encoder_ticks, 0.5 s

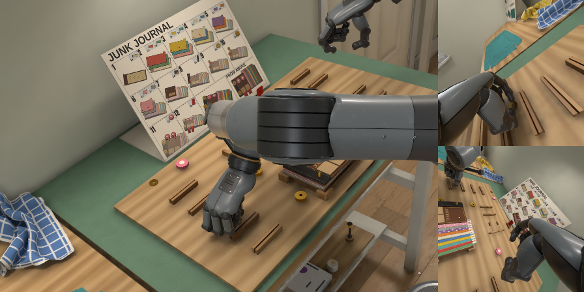R joints 130 103 -120 130 -85 48 -154, 442 -163 993, 0 0 -100, 91 42 1, 21, tips 17 21 107, 26 72 109, 6 44 75, -13 41 67. L joints 100 68 -116 101 -104 84 -45, 514 305 818, 0 2 -100, -14 -99 -2, 5, tips 16 -29 110, 25 -57 112, 6 -44 75, -13 -40 66. Torso joints 555. Base. Camera 58 865 1581, 49 -63 -61, -84 -52 -14
3523,3215,679,3529,1083,2599,293,21,17,21,107,26,72,109,6,44,75,-13,41,67,3190,2826,729,3201,862,3003,1534,5,16,-29,110,25,-57,112,6,-44,75,-13,-40,66,555,0,0,2048

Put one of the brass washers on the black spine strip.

3523,3215,679,3529,1082,2598,294,21,17,20,108,27,72,109,6,44,75,-14,41,67,3222,2838,717,3209,878,3009,1521,0,18,-36,106,25,-51,106,6,-44,71,-13,-40,62,555,0,0,2048
